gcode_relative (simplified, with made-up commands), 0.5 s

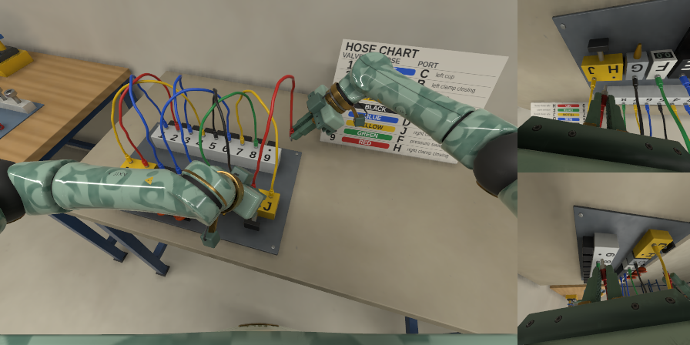R 579 -98 140, 0 64 -77, -99 -8 -8, 11. L 404 19 132, 53 -30 -79, 57 82 7, 11. Base. Head 0 53. Camera 116 0 583, 60 0 -80, 0 -100 0

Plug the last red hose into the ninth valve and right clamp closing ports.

T1 G91 G1 X7.8 Y48.9 Z-34.5 A5.1 B4.1 C-4.8 S0.0
T2 G91 G1 X36.0 Y4.4 Z-38.5 A-7.3 B-3.6 C3.1 S0.0
